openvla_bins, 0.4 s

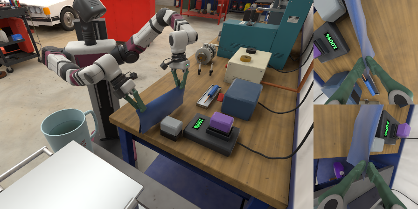R -61 17 725, 58 76 29, 58 -14 -80, 3. L 112 -88 864, 12 89 43, -71 -23 66, 2. Camera 1453, 0 -81 -59

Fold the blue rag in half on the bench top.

133 130 123 122 132 121 14 134 130 123 124 129 127 0
